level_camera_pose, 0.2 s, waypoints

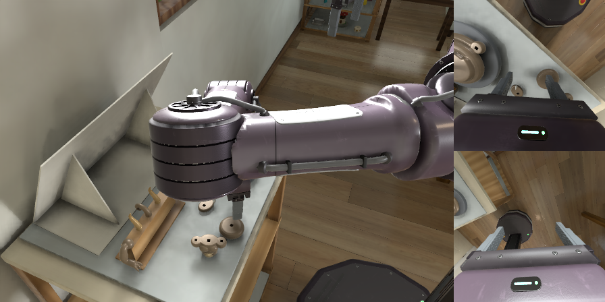R 304 445 934, 0 100 0, 67 0 75, 110. L 9 678 531, 0 100 0, 18 0 -98, 70. Base. Camera 731, -1 70 72, 100 1 0
R576611483500600500567500575110 L502670383500600500518500402070 B500500500

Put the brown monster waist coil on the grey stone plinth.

L502669379500600500520500402070
